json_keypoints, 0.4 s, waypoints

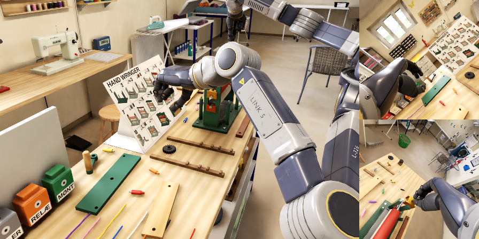R 688 -300 346, 0 0 -100, 33 -94 0, 0, tips 15 42 124, 25 54 126, 6 51 125, -10 41 59, -22 41 53. L 490 356 313, 43 0 -90, -90 0 -43, 24, tips 15 -27 124, 23 -66 125, 6 -67 125, -10 -40 66, -21 -39 60. Base. Camera 61 836 600, 56 -68 -47, -77 -63 0
{"right": {"points": [687.4, -300.4, 466.1, 684.5, -291.0, 346.1, 691.0, -309.9, 346.1], "thumb": [14.9, 41.8, 124.5], "index": [24.8, 53.8, 125.7], "middle": [5.9, 51.0, 124.8], "ring": [-9.6, 41.2, 59.5], "little": [-21.7, 40.6, 53.3]}, "left": {"points": [438.9, 355.5, 421.5, 469.9, 356.0, 303.5, 510.1, 355.8, 322.4], "thumb": [15.1, -27.1, 124.3], "index": [23.3, -66.2, 125.3], "middle": [5.8, -66.9, 125.3], "ring": [-9.6, -40.0, 66.0], "little": [-21.1, -39.0, 59.6]}, "base": [0.0, 0.0, 0.000]}

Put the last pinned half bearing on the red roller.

{"right": {"points": [687.1, -304.2, 438.7, 684.0, -294.8, 318.7, 690.3, -313.8, 318.8], "thumb": [15.8, 47.3, 122.5], "index": [22.8, 49.4, 124.4], "middle": [5.9, 49.1, 123.9], "ring": [-9.6, 41.3, 59.4], "little": [-21.4, 40.7, 53.6]}, "left": {"points": [438.7, 355.3, 421.6, 469.5, 355.8, 303.5, 510.1, 355.6, 322.6], "thumb": [15.1, -26.8, 124.2], "index": [23.3, -66.8, 125.3], "ring": [-9.7, -40.6, 65.2], "little": [-20.9, -39.0, 59.6]}, "base": [0.0, -0.1, 0.000]}
